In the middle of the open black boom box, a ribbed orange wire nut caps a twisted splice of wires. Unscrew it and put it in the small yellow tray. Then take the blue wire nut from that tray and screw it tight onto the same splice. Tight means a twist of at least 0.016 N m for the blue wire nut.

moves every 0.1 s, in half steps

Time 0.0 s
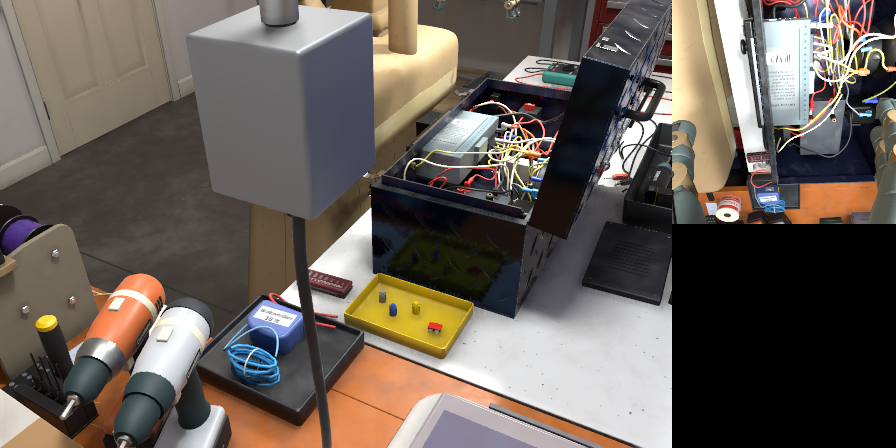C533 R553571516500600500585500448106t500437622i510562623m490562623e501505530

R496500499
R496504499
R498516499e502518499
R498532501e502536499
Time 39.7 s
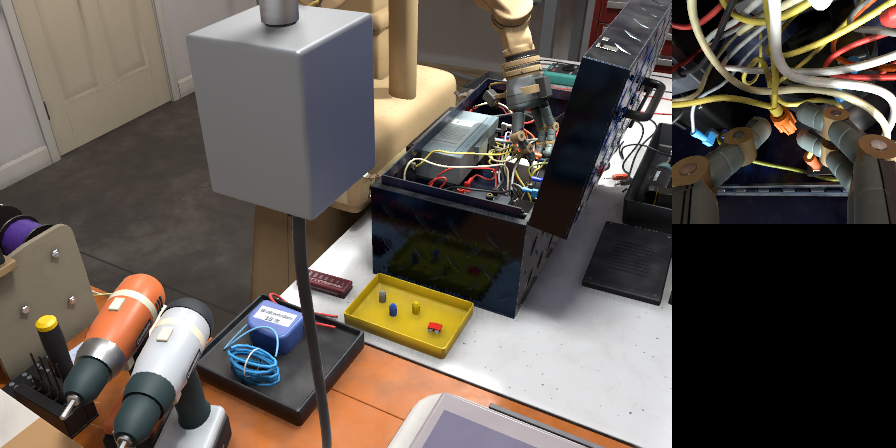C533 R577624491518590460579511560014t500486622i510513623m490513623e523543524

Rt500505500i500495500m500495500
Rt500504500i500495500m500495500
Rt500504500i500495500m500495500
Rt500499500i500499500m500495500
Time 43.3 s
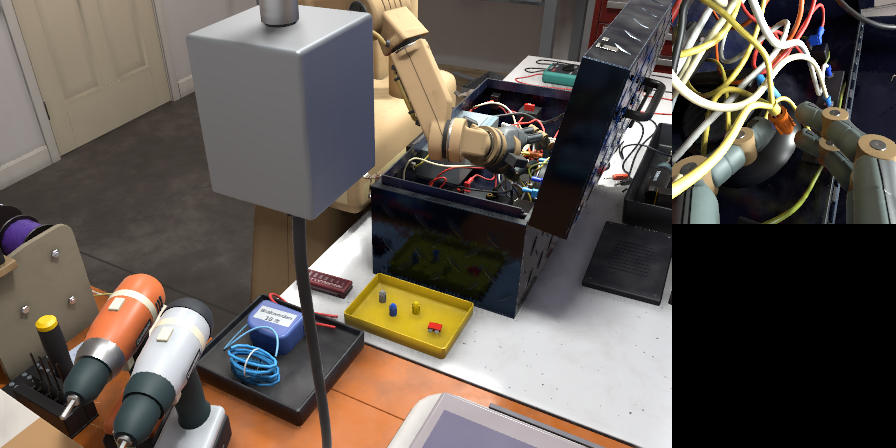C533 R577625489573543553544411511016t500484622i510514623m490514623e512564491

Rt500498500
Ri500501500
R498498501497500503500
R498498501482500511500
R499496502467502522500
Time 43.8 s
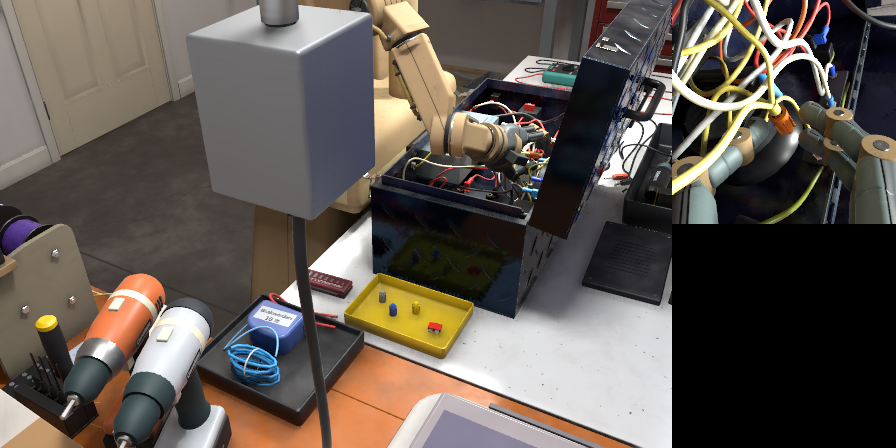C533 R577625489571548551547413516018t500483622i510516623m490515623e512561492

R499494504460502526500
R499494504458502526500
R499494502458502526500
R497494503458502528500
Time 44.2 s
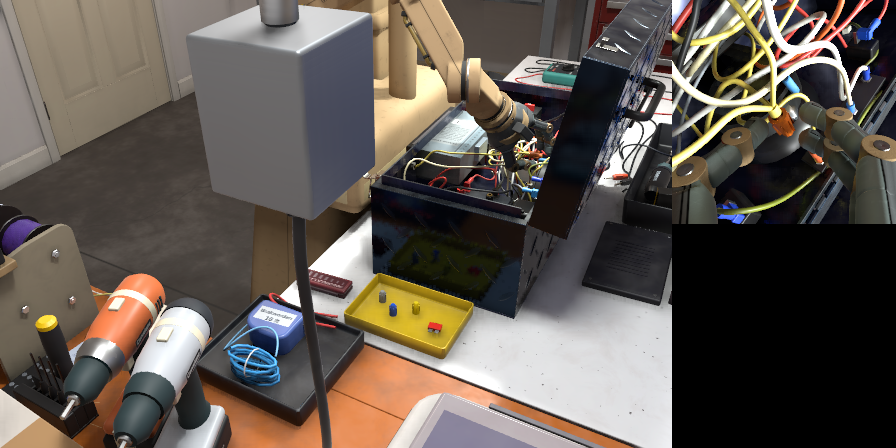C533 R577625490560574530563433540019t500483622i510516623m490516623e514548502

R499494504456502529500
R499496504456500527500
R499496504458500526500
R499496504458502526500
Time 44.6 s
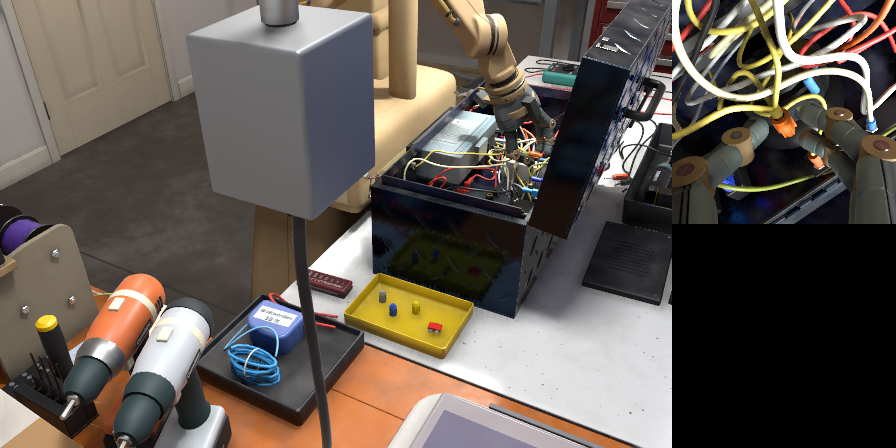C533 R577624490543590502574464557019t500483622i510516623m490516623e516541512

R499498504458504526500
R499498504458504526500
R501498504458502526500
R501498502459502524500
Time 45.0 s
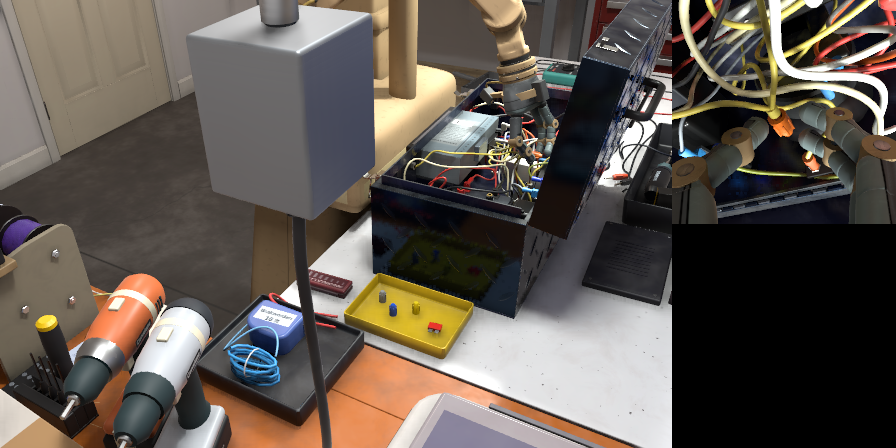C533 R577624491527593475578494562019t500483622i510516623m490516623e521541522

R499498498473502514500
hold
hold
hold
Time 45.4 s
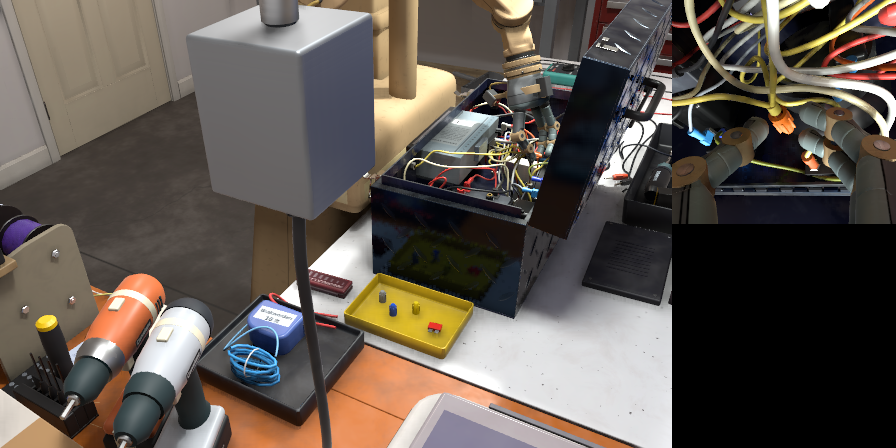C533 R577624491519590460579511561019t500483622i510516623m490516623e523543524

Rt500502500i500497500m500498500
Rt500504500i500495500m500496500
Rt500504500i500495500
Rt500504500i500495500m500496500
Rt500504500i500495500m500496500
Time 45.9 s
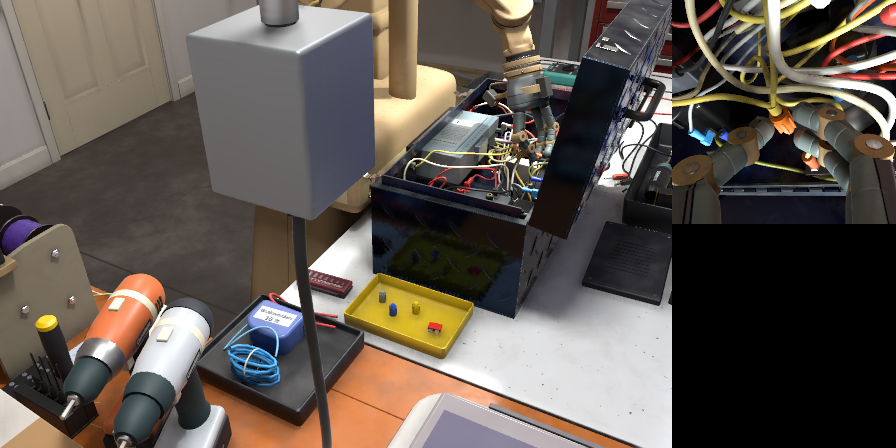C533 R577624490519590460579511561011t500487622i510511623m490512623e523543524

Rt500504500i500495500m500496500
Rt500504500i500495500m500496500
R496500499501500498500t500499500i500499499m500496500
R495500497512500492500t500499500m500496500
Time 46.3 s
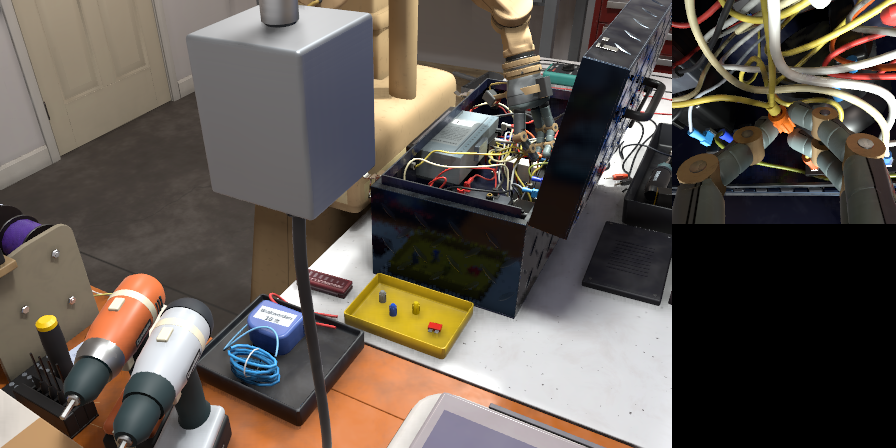C533 R577624490519590461579510561005t500489622i510509624m490508623e523543524

R495498497525500485500i500500499m500496500
R495498495530498481500t500503499i500498499m500500499
R495500495530498481500t500506498i500495499m500499499
R495500495530498481500t500505498i500496499
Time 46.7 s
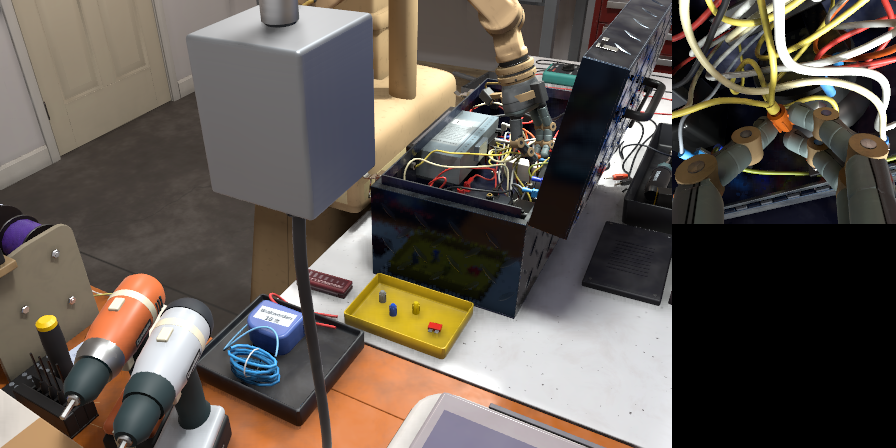C533 R577624490530593480578488561004t500490622i510509623m490506622e519540519

R495500495530500481500t500503499i500496499
R495500497530500481500
R495500497530498481500
R497500497530498481500i500495498
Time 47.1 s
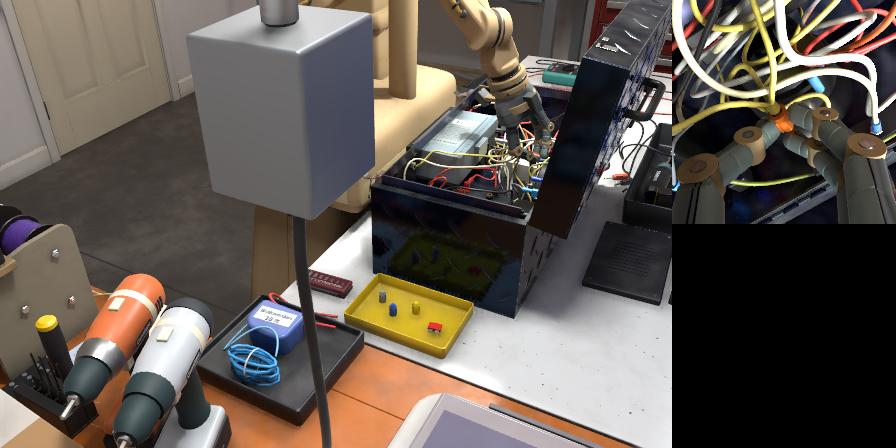C533 R577624490543590501574464556002t500491622i510508623m490506622e516541513

R497502497530498481500
R497502497529498479500
R497502497529498479500
R495500497530498481500
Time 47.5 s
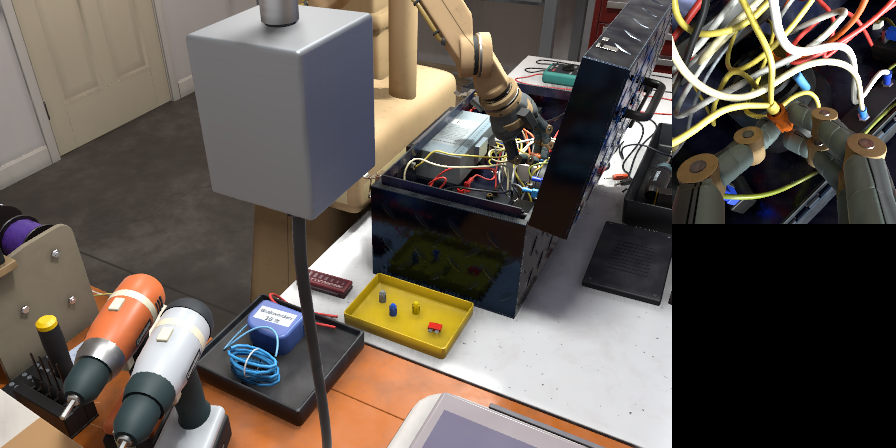C533 R577624489555581521567442546002t500490622i510508623m490505622e514545505

R495502497530498481500
R497502497529498479500
R497502497529498479500
R495502497530498481500
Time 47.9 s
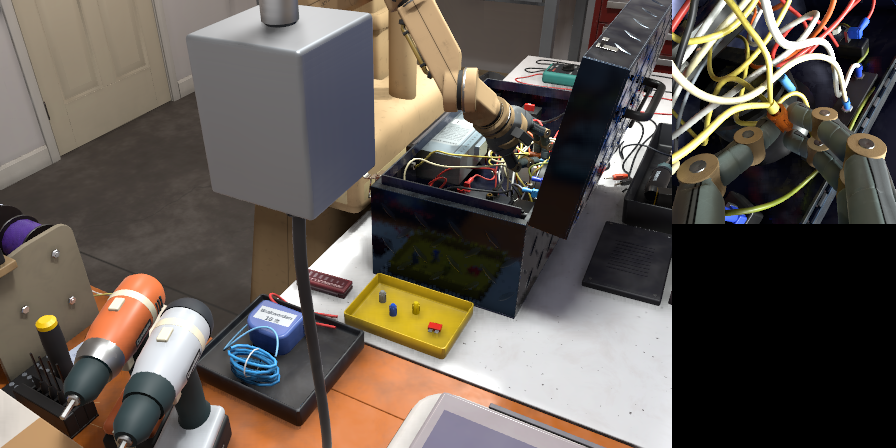C533 R577625489565565539557424532002t500490622i510508623m490505622e513552497

R496504499530498481500
R496504499530498481500
R497502497528500482500
R498500499518500489500
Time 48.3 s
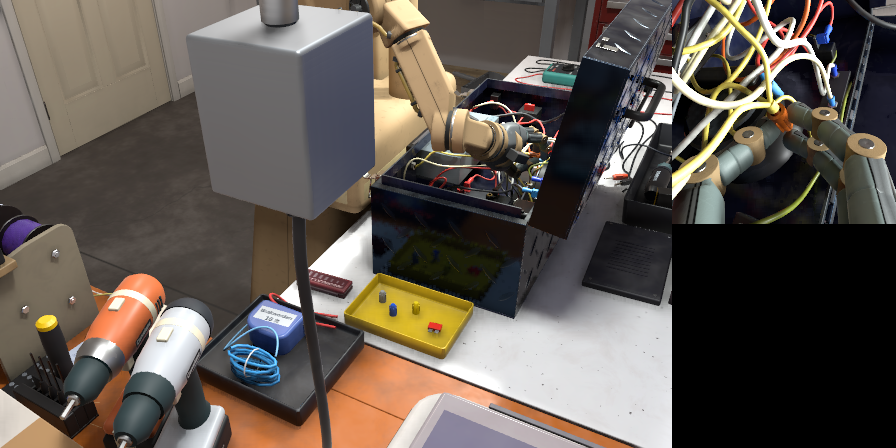C533 R577625489572545552545412513002t500490622i510508623m490505622e512563491

hold
R496500501
hold
hold
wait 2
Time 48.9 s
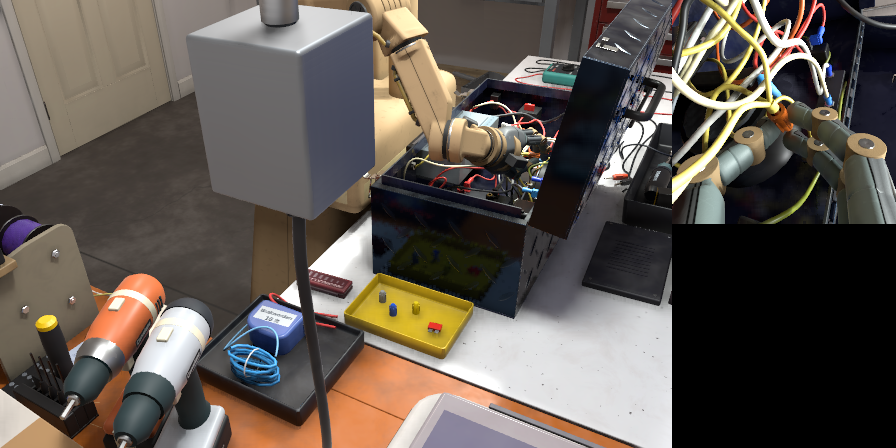C533 R577625489573543554544411511002t500490622i510508623m490505622e512564491

R501500502
hold
hold
hold
Ri500497499m500501500
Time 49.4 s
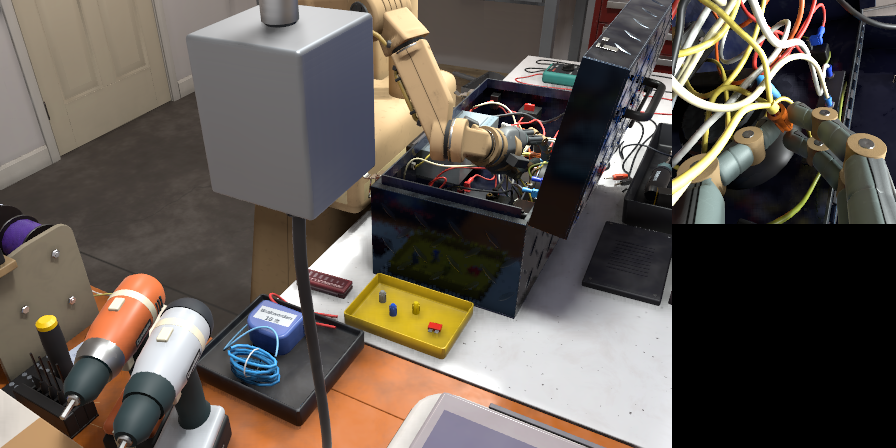C533 R577625489573543554544411511002t500490622i510508623m490505622e512564491

Rt500498500i500502500m500505501
Rt500494500i500506500m500509501
Rt500493501i500507500m500510501
Rt500494500
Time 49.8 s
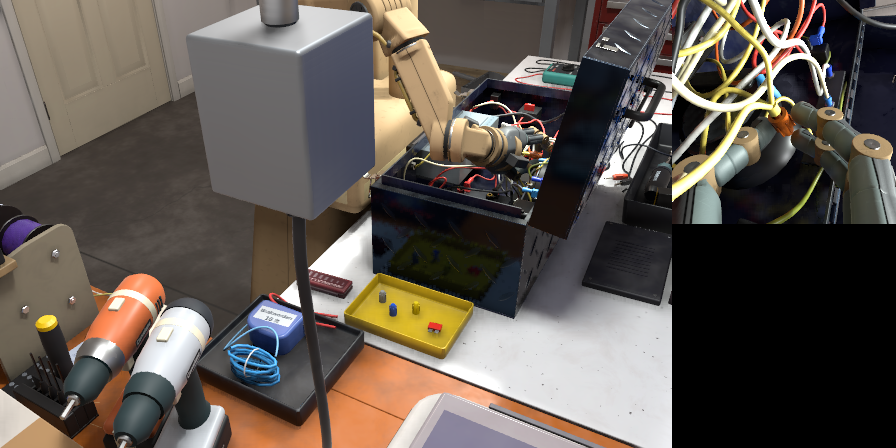C533 R577625489573543554544411511012t500486622i510512623m490512623e512564491

Rt500497500i500504500
hold
hold
R496496501491500505500
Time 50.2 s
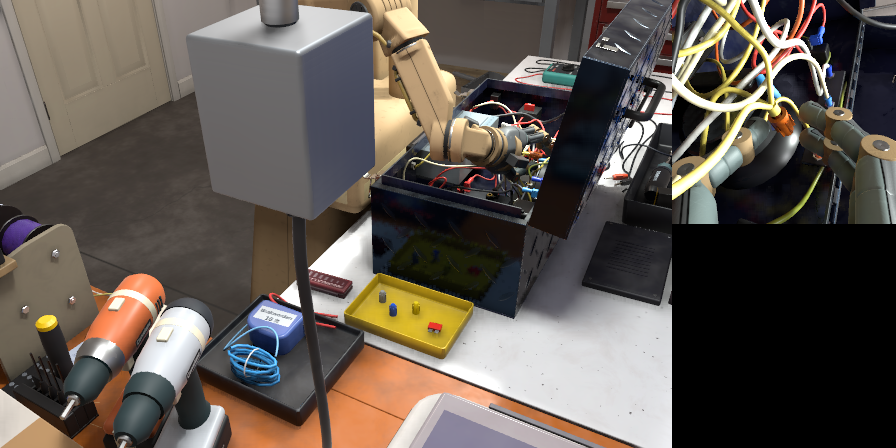C533 R577625489572544553545411512019t500483622i510516623m490516623e512564491

R498494501473502516500
R499494502461502523500
R499494504458502526500
R499494504456502529500
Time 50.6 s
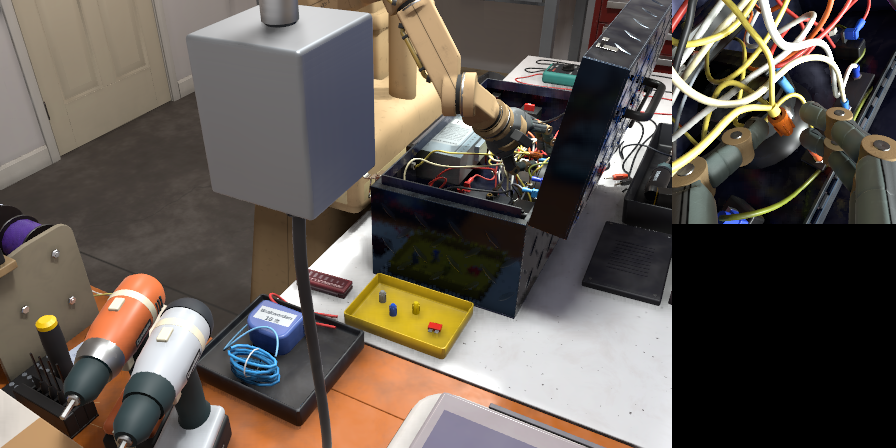C533 R577625489563569536559427535019t500483622i510516623m490516623e513552498

R499496504456502529500
R499496504458502526500
R499496504458502526500
R499496502458502526500
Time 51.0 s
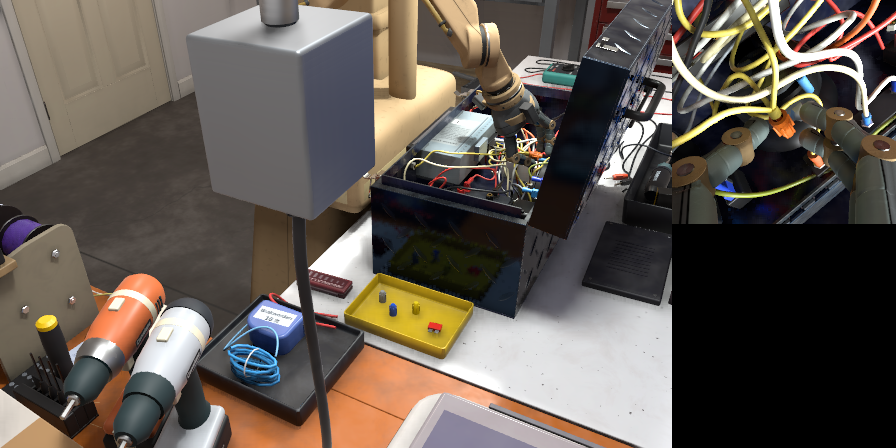C533 R577624490550586512571452552019t500483622i510516623m490516623e515543509

R499496504458502526500
R499496504458502526500
R499498504458502526500
R499498504458502526500
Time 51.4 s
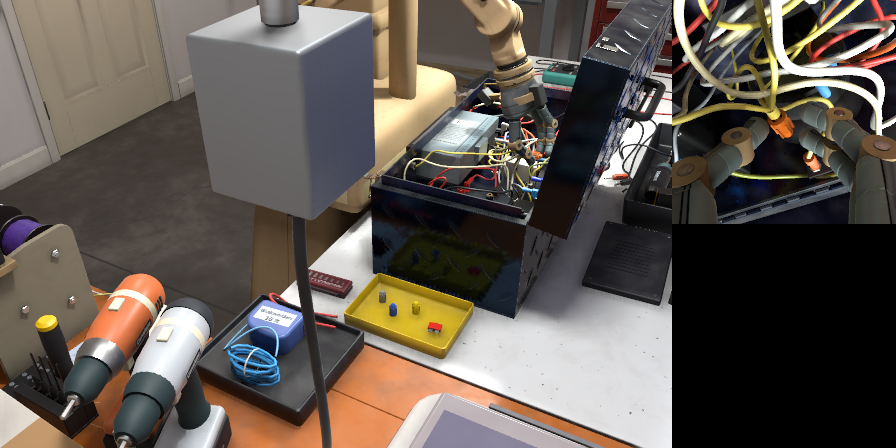C533 R577624491530593479578489562019t500483622i510516623m490516623e519540518

R501498502458504526500
R500498500466504520500
R499498498482502509500
hold
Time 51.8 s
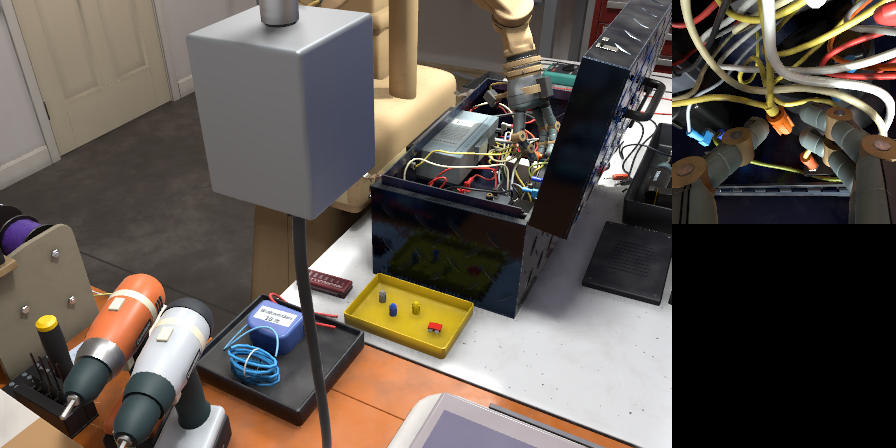C533 R578624491519590460579511561019t500483622i510516623m490516623e523543524

hold
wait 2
R496498499
R495498497
hold
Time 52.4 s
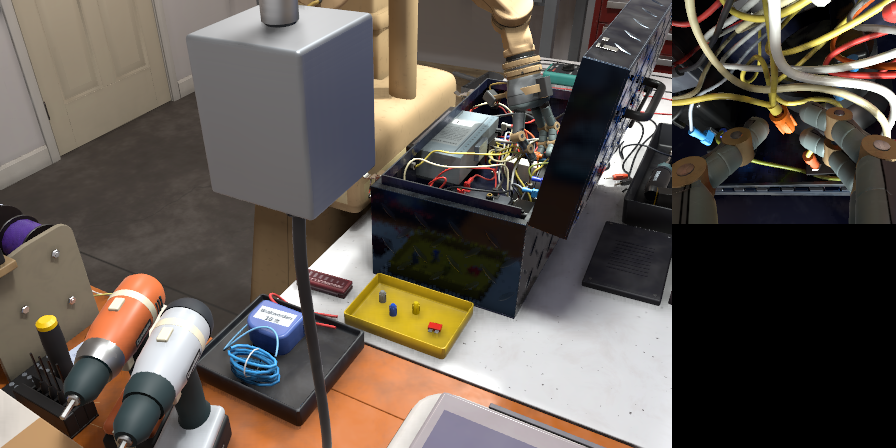C533 R577624490519590460579511561019t500483622i510516623m490516623e523543524

Rm500499500
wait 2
Rt500504500i500494500m500494500
R498500501
Rt500504500m500494500
Rt500504500i500494499m500494499
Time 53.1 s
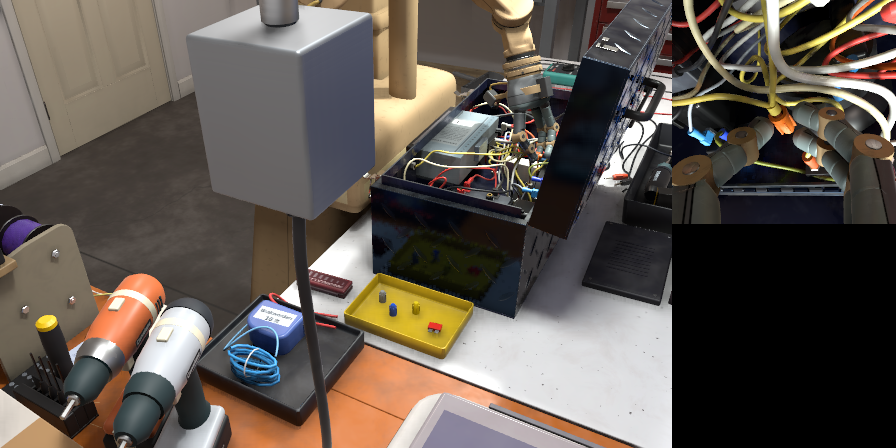C533 R577624490519590460579511561011t500487622i510511623m490511624e523543524

R496500499t500504501i500494500m500494500
Rt500504500m500494500
Rt500499500i500500499m500495500
R496500501502500499500t500503498i500497498m500499499
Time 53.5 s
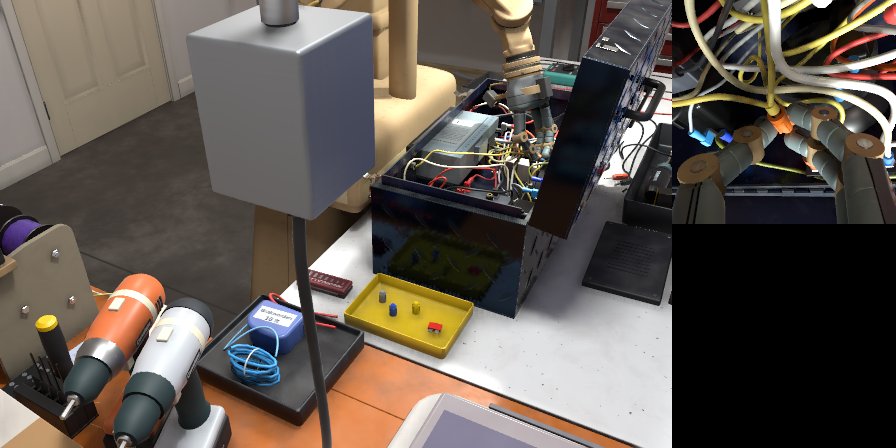C533 R577624490519590460579511561004t500489623i510508624m490506624e523543524

R496500499512498492500t500507497i500495497m500498498
R495500497525498485500t500506498i500496499m500500499
R495498495530498481500t500504499
R495498495530498481500
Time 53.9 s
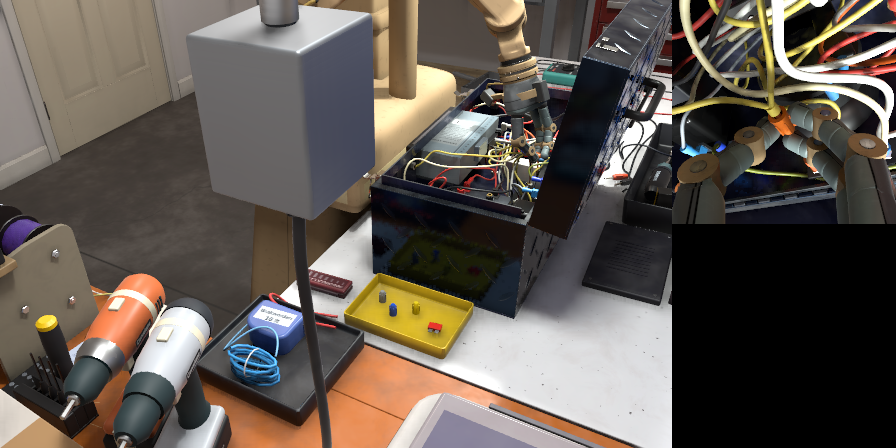C533 R577624490527593475578494562002t500491622i510509623m490505623e520541520

R495500495530500481500i500495498
R496500495530500481500i500494498m500498499
R496500495530498481500t500503499
R495500497532498481500
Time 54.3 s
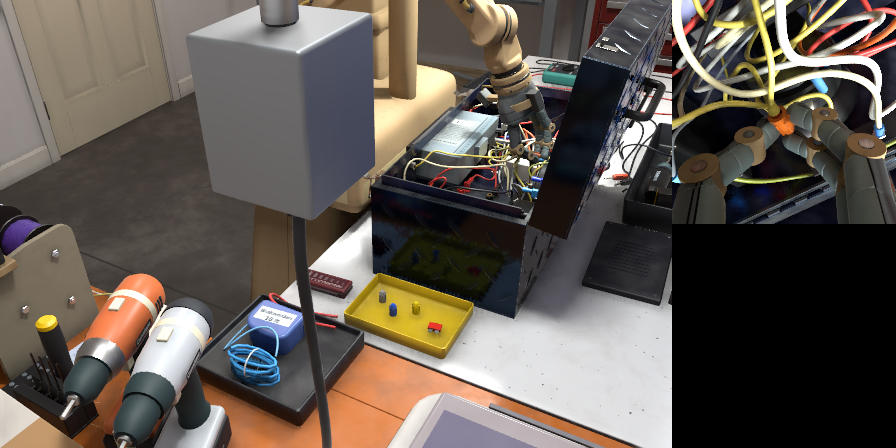C533 R577624490538592493576473559002t500491622i510508623m490505622e517541514

R495500497532498481500m500499500
R497502497530498481500t500504499
R497502497530498481500
R497500497530498481500
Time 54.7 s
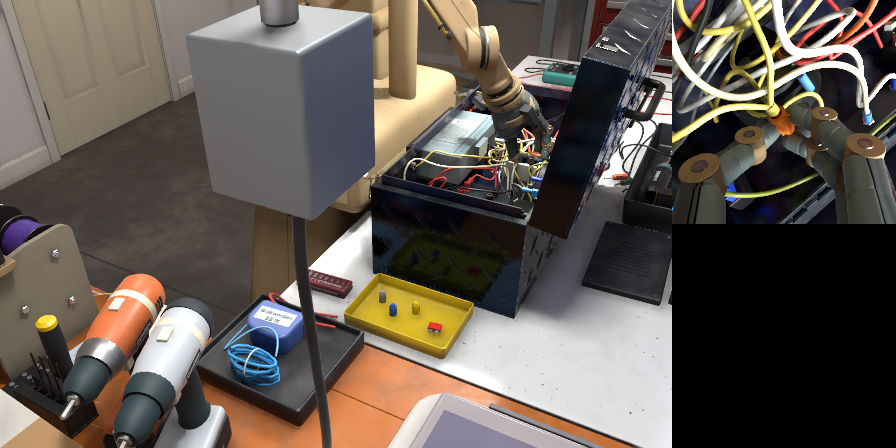C533 R577625489552584517569447549001t500491622i510508623m490505623e515544507

R497502497529498479500
R497502497529498479500
R495502497530498481500
R496502499530498481500
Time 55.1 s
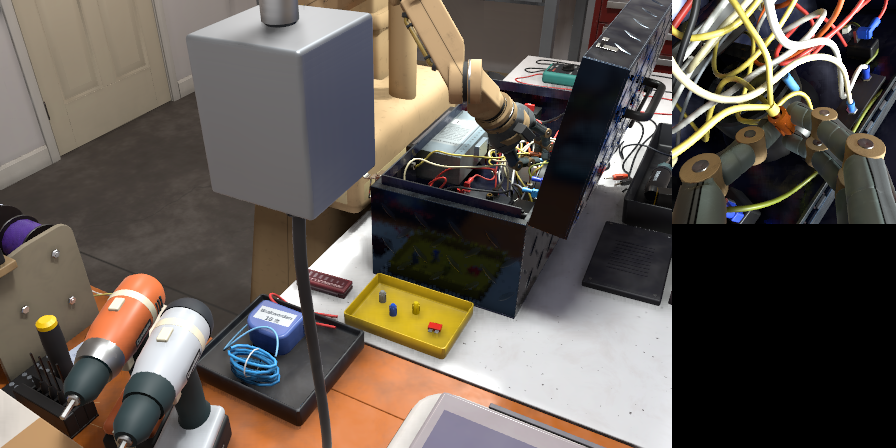C533 R577625489562569536560428536001t500491622i510508624m490505623e514551499

R498502499530500481500
R497504497530500481500
R495504497530498481500
R496502499526498482500
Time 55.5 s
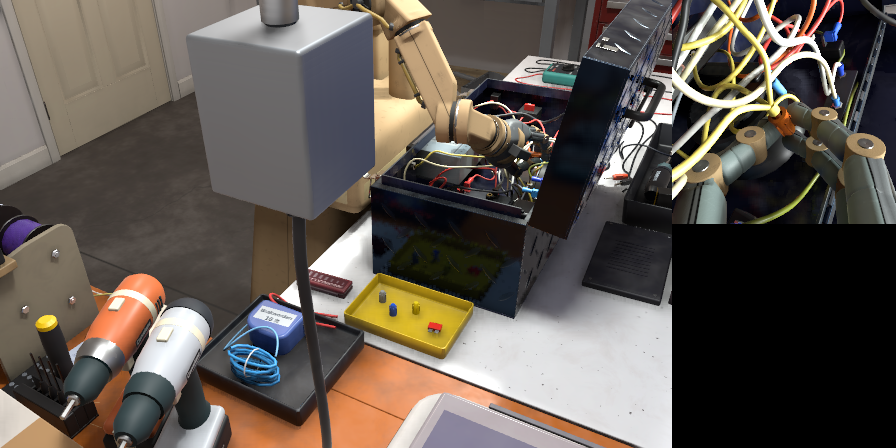C533 R577625489570550550548414518000t500491622i510508623m490505623e513561492

R496500499516500489500
hold
R498500501501500498500
R498500501
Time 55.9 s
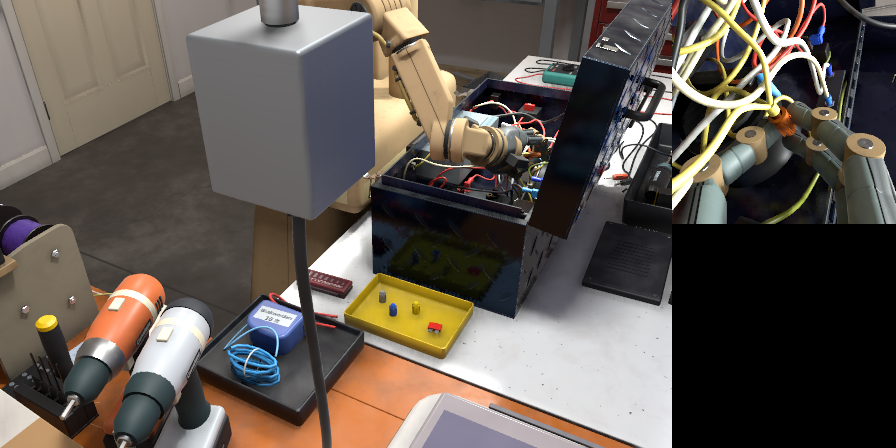C533 R577625489573543554544411511000t500492622i510508623m490505623e512565490

R498500499500500500500
hold
hold
hold
R496498501
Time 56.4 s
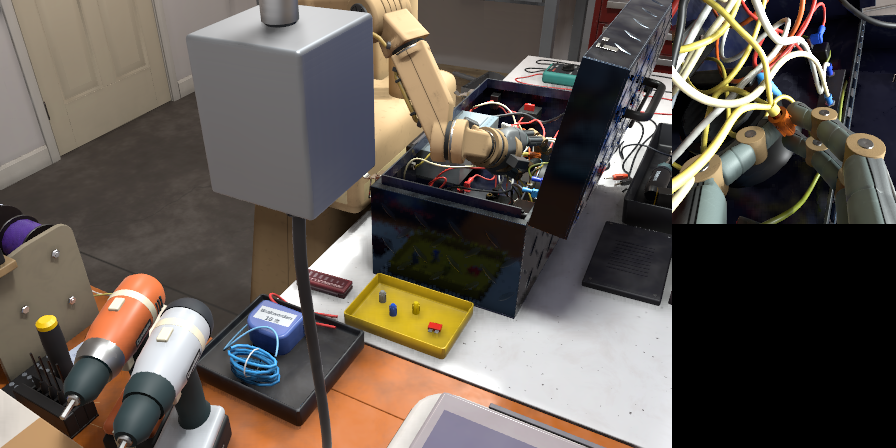C533 R577625489573543554544411511000t500492622i510508623m490505623e512565490

Rt500502499i500496499
Rt500498499i500501499m500504500
Rt500493500i500506500m500509501
Rt500492500i500508499m500511500
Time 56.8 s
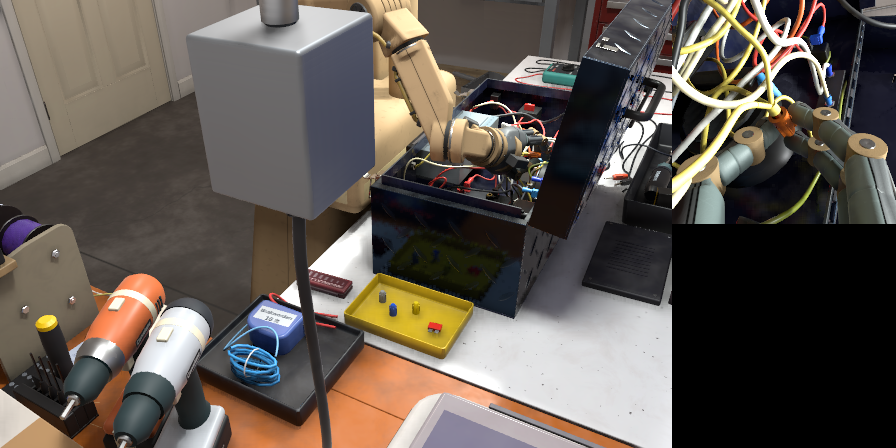C533 R577625489573543554544411511005t500489622i510509623m490507623e512565490

Rt500493501i500507500m500509501
Rm500505500
Rt500499500
hold
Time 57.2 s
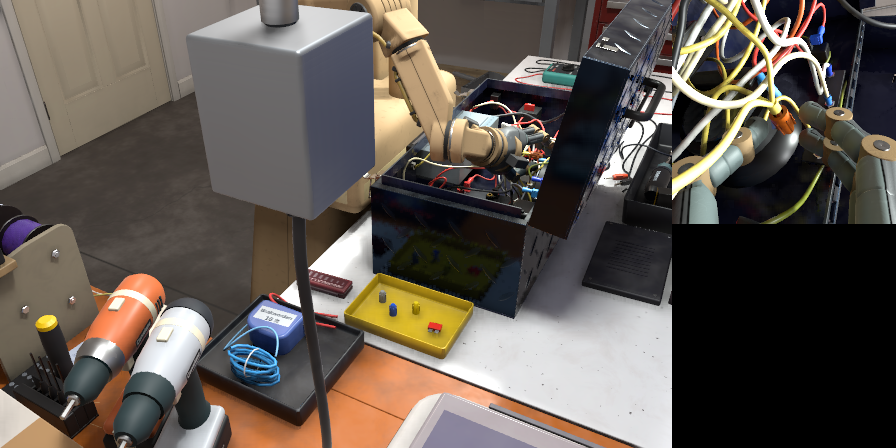C533 R577625489573543554544411511019t500483622i510516623m490516623e512565490

R498498501491500505500
R499496502473502516500
R499494502461502525500
R499494504458502528500
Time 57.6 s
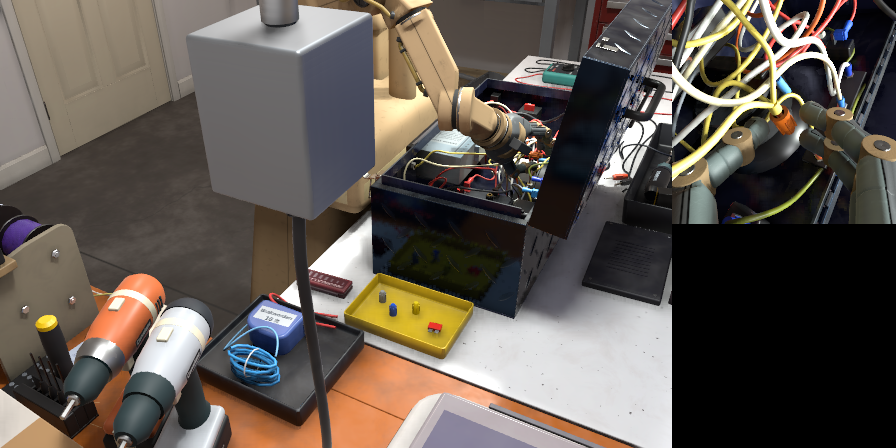C533 R577625489566562542555422529019t500483622i510516623m490516623e513556495

R499494504458502526500
R499494504458502526500
R499494502456502527500
R499494504456502527500
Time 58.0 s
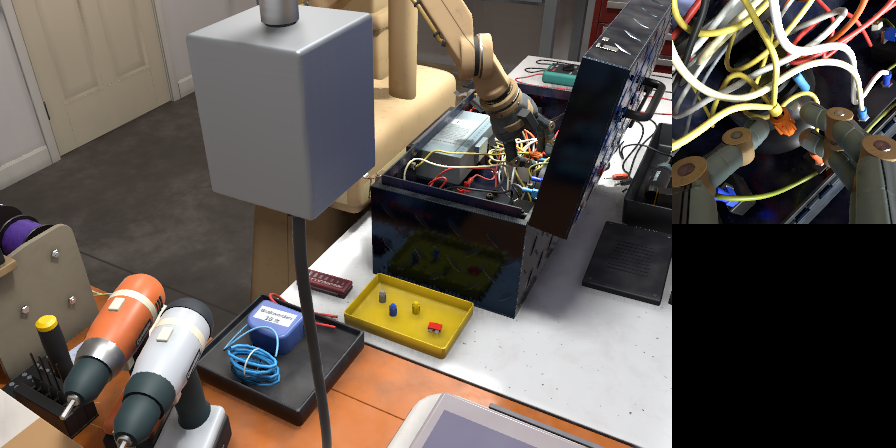C533 R577624489552584516569448550019t500483622i510516623m490516623e514544506

R499496504458500526500
R499498504458502526500
R499498504458502526500
R499498504458502526500
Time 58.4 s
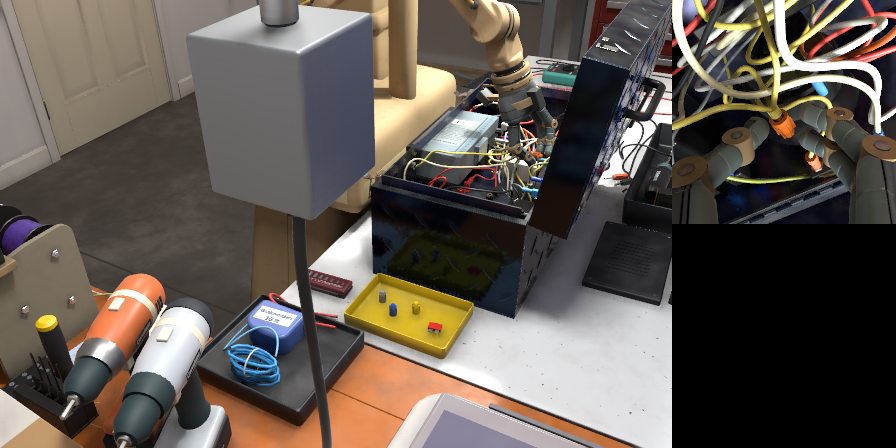C533 R577624490536593491576476561019t500483622i510516623m490516623e517540516

R499498504458504526500
R501498504458504526500
R500498500466502520500
R497496497482502509500
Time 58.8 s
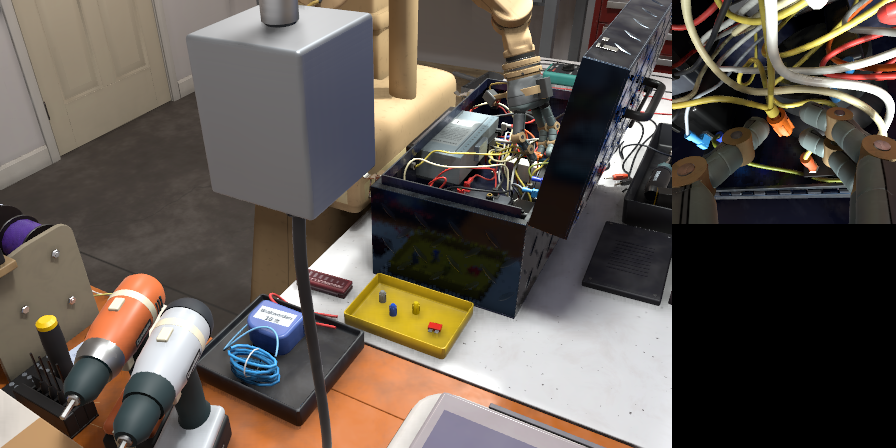C533 R578624491519590461578510561019t500483622i510516623m490516623e523543524

R495498497
hold
hold
Rt500505500i500495500m500496500
hold
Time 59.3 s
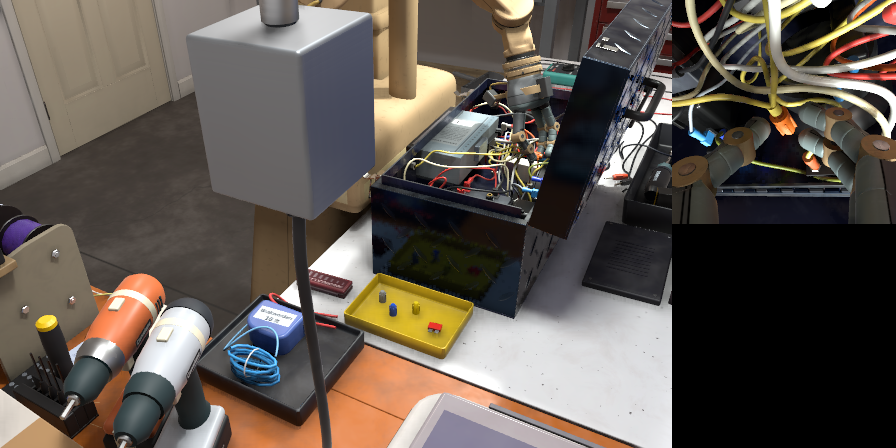C533 R577624490518590461579511561015t500485622i510515623m490515623e523543524

Ri500495500m500495500
Rt500505500i500495500m500495500
Rt500505500i500495500m500495500
Ri500495500m500495500
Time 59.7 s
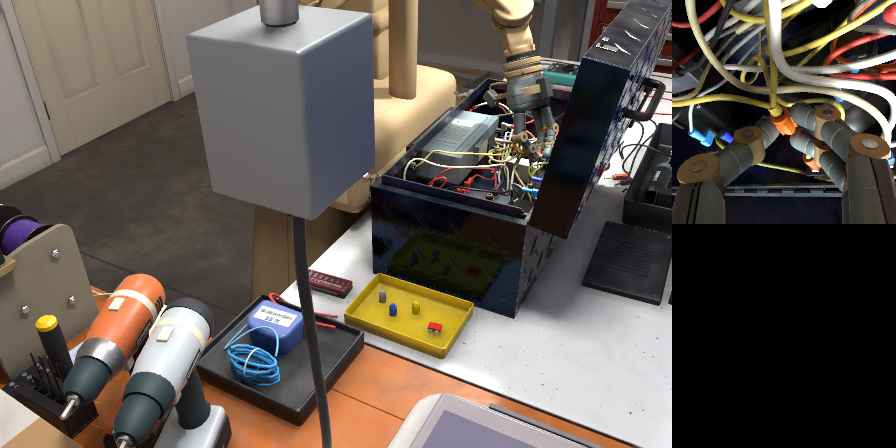C533 R577624490518590461579511561005t500490622i510510624m490509623e523543524

Rt500501500i500499500m500495500
Rt500499500m500495500
R498500499507500494500t500503499i500497499m500499500
R495500497519498486500t500507497i500493497m500498498
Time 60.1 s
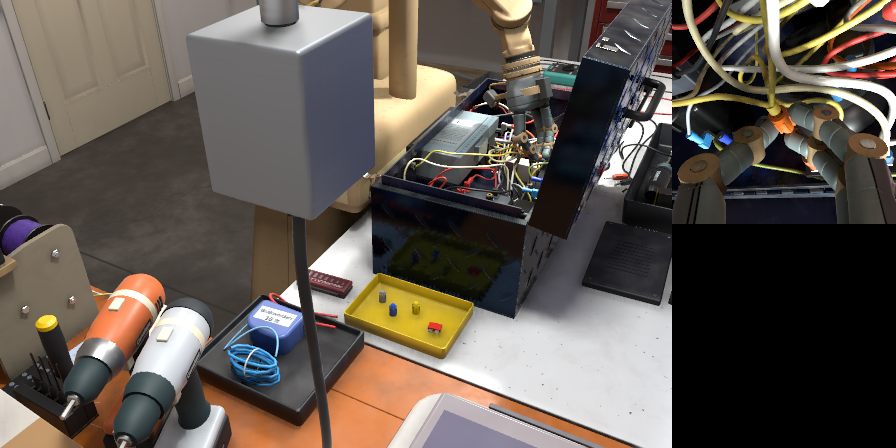C533 R577624490521591464579506561004t500490623i510509624m490507624e523543524

R495498497526498482500t500506498i500495498
R495498495530498481500m500497498
R495500495530498481500i500495498
R496500495530500481500
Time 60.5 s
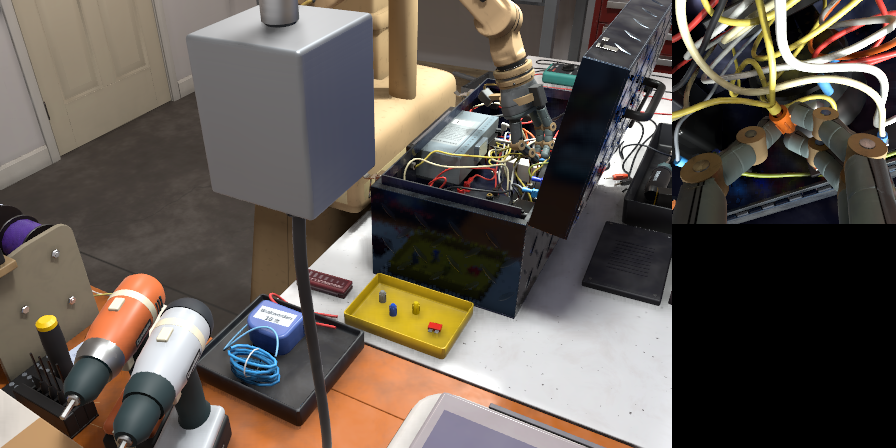C533 R577624490534593485577482561002t500492622i510509623m490506622e518540518

R497500497530500481500m500498500
R495500497530498481500
R495500495530498481500
R497500497530498481500
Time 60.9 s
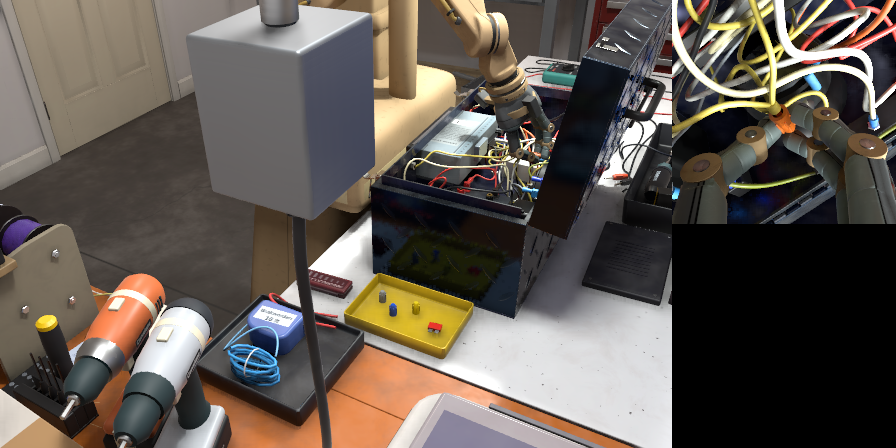C533 R577624489546589506573458554001t500492622i510509624m490505623e516541512

R497502497529498479500
R497502497529498479500
R497500497530498481500
R497502497530498481500
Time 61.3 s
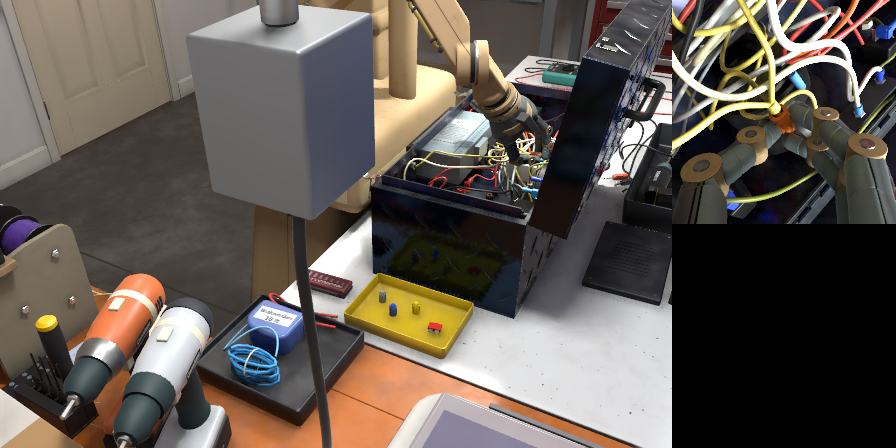C533 R577624489558577526565437543001t500492622i510509624m490505623e514546504

R497502497529498479500i500494498m500500499
R497502497529498479500
R497502497530498481500
R498504499530498481500
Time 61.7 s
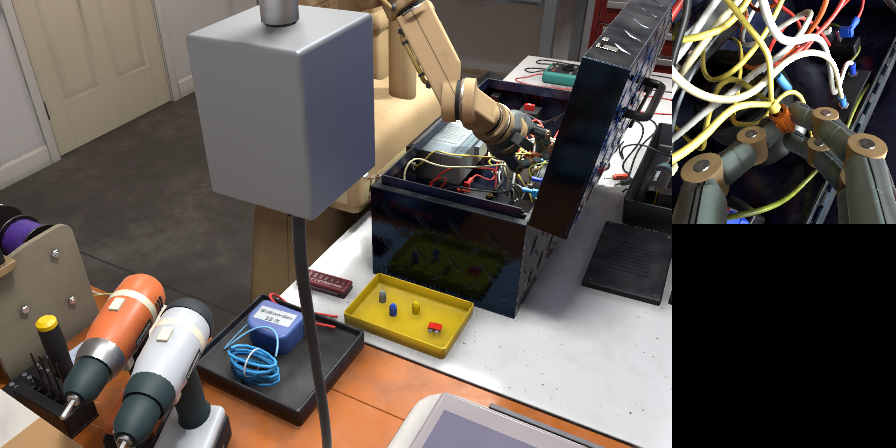C533 R577625489567560543554420528001t500492622i510509624m490505622e513554496

R498504499530498481500
R495502497530498481500
R495502497523498485500m500500501
R498500499510500493500
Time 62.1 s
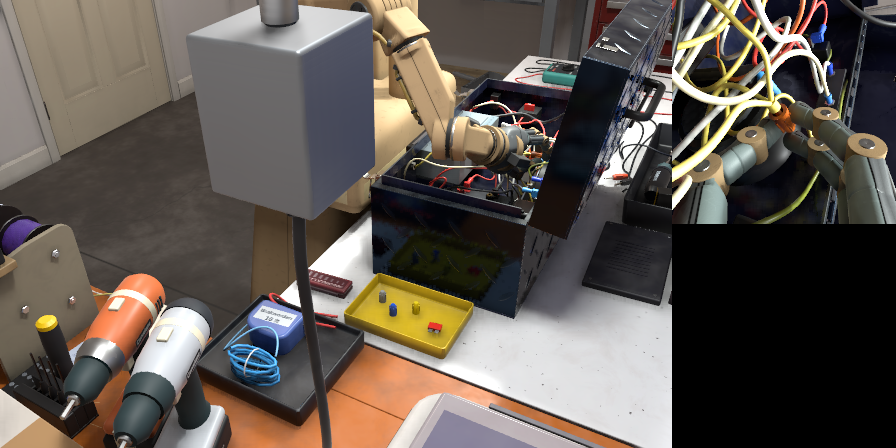C533 R577625488572543554544411512001t500492622i510509624m490506622e512564491

hold
hold
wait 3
R499500502
hold
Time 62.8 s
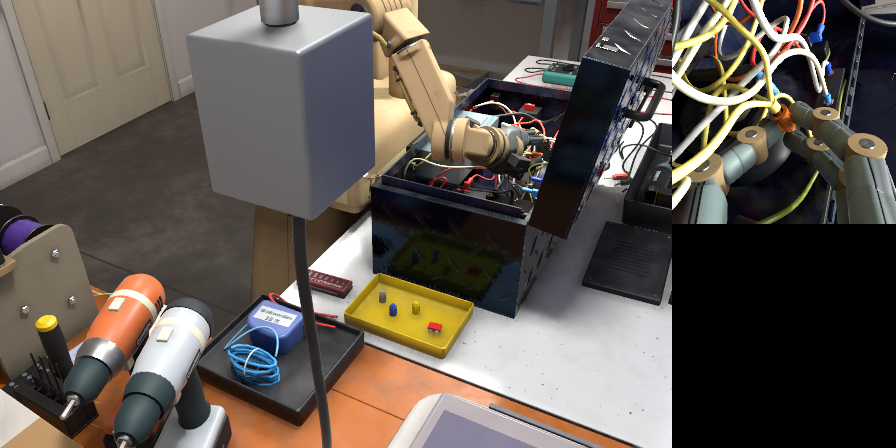C533 R577625489573543553544411512001t500492622i510509624m490505623e512565491

hold
hold
Rt500502499i500496499
Rt500501500i500499500
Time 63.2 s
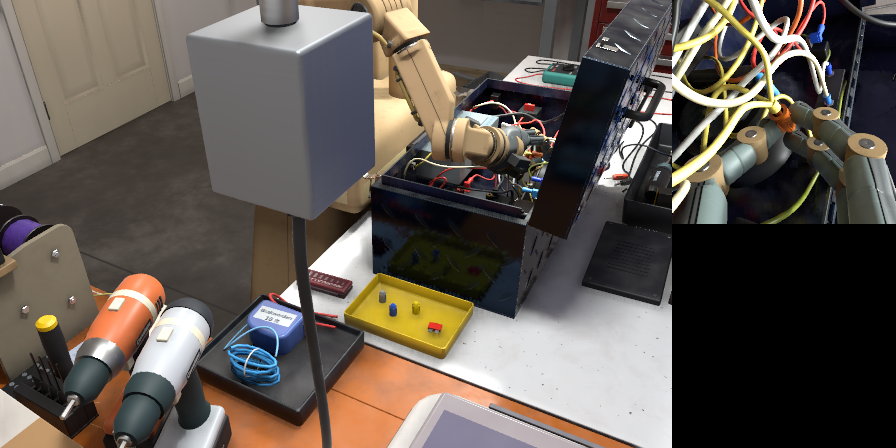C533 R577625489573543553544411512002t500492622i510509624m490506623e513565491

Rt500499500i500501500m500501500
Rt500498500i500502500m500502500
Rt500497500i500502500m500503500
Rt500497500i500503499m500504500
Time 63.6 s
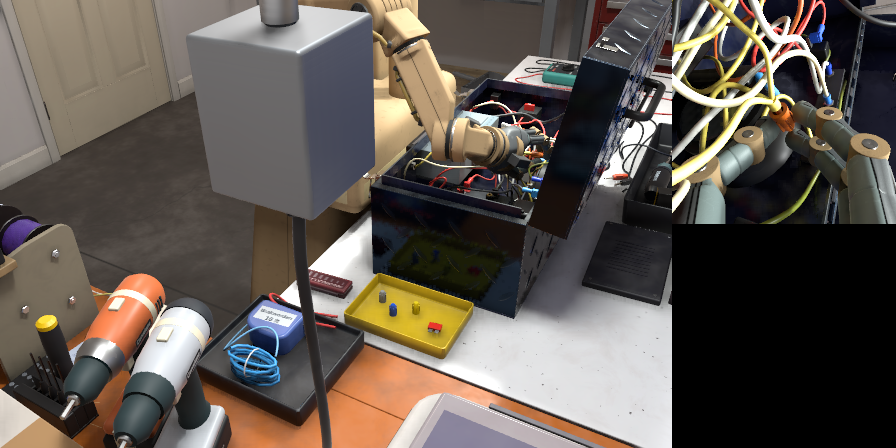C533 R577625489573543553544411512006t500489622i510511624m490507623e513565491

Rt500493500i500506499m500509500
Ri500505499
hold
Ri500501500
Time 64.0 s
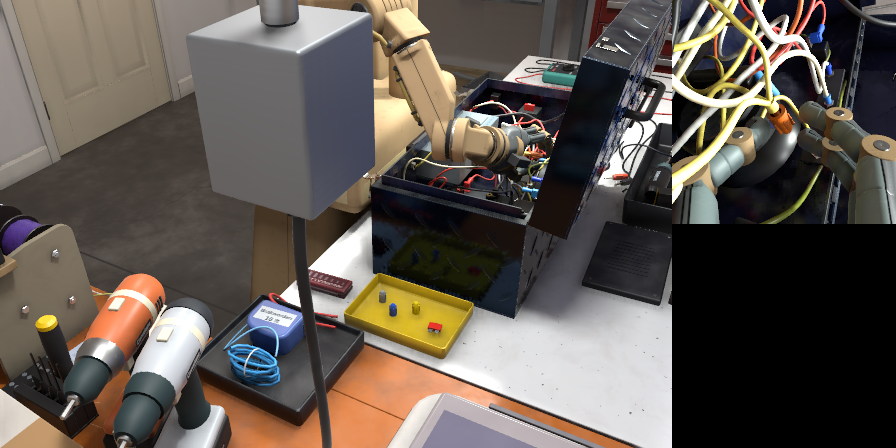C533 R577625489573543553544411512018t500484622i510516623m490515623e513565491

R498498501491500505500
R499496502473502516500
R499494504461502523500
R497494505458502526500
